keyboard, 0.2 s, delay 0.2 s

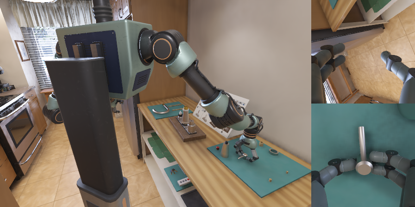R 478 624 678, 0 100 0, -39 0 92, 19, tips 0 -19 129, 12 17 130, -12 17 130. L -313 463 1125, 17 72 68, -22 70 -68, 60, tips 0 39 145, 12 -38 147, -12 -38 146. Base. Camera 1498, -2 37 93, 100 5 0

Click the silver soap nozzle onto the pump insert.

R> d1 x18 thumb 0 6 -3 index 0 -5 -4 middle 0 -4 -2
